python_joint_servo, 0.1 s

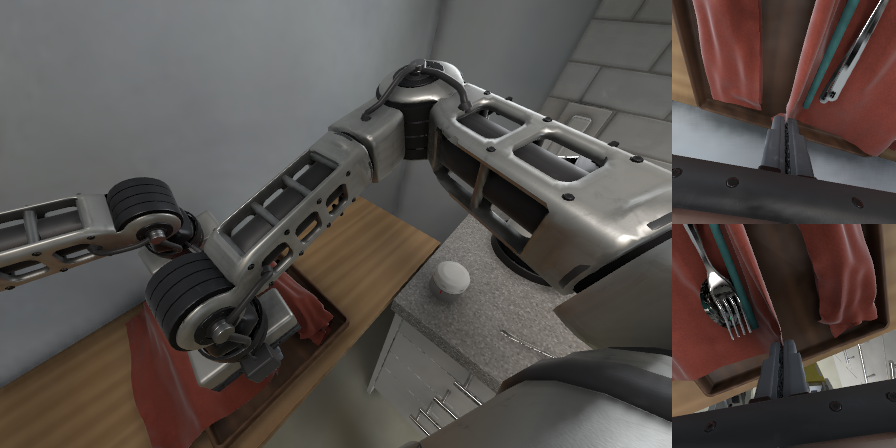R joints 94 4 -107 118 -95 82 -81, 265 11 52, 5 -12 -99, 26 -96 13, 2. L joints 81 33 -93 108 -118 79 -80, 467 87 59, 33 -3 -94, -34 93 -15, 2. Torso joints 484. Base. Head -22 45. Camera 115 -30 450, 66 -27 -71, -37 -93 0
right.servo_j([1.633, 0.070, -1.860, 2.059, -1.651, 1.424, -1.415])
right.gripper.move(0.002)
left.servo_j([1.410, 0.567, -1.621, 1.877, -2.067, 1.378, -1.398])
left.gripper.move(0.002)
torso.move(0.484)
base.move(0.000, 0.000, 0.000)
head.move(-0.384, 0.785)

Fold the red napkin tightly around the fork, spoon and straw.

right.servo_j([1.643, 0.012, -1.856, 2.026, -1.624, 1.461, -1.423])
right.gripper.move(0.001)
left.servo_j([1.402, 0.619, -1.611, 1.920, -2.080, 1.346, -1.397])
left.gripper.move(0.000)
head.move(-0.383, 0.785)
